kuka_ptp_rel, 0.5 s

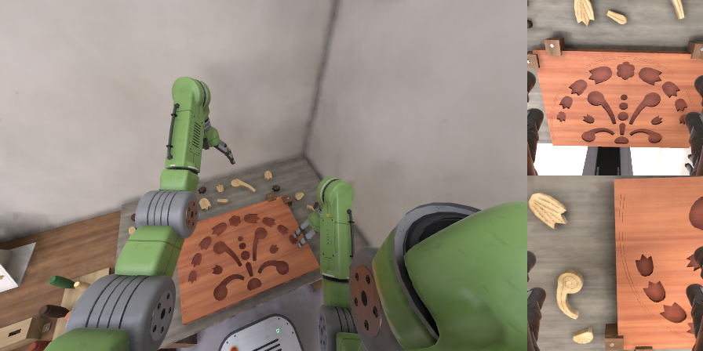R joints 25 -42 64 91 118 150 3, 337 -317 165, -1 0 -100, 0 100 0, 126, tips 18 -74 147, 18 74 147, -18 74 147, -18 -74 147. L joints -22 55 19 43 106 163 -142, 639 -24 346, -1 0 -100, 0 -100 0, 126, tips 18 74 147, 18 -74 147, -18 -74 147, -18 74 147. Torso joints 831. Base. Head -20 49. Camera 111 -30 854, 61 -22 -76, -34 -94 0

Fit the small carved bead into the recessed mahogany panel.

R: PTP_REL {A1 0.43, A2 -0.53, A3 0.05, A4 0.56, A5 0.19, A6 -0.10, A7 -0.30}
L: PTP_REL {A1 -0.22, A2 -0.92, A3 1.58, A4 -0.36, A5 -0.86, A6 0.80, A7 -0.58}
SET_base({forward 77.0, left 0.1, turn_left 0.10})
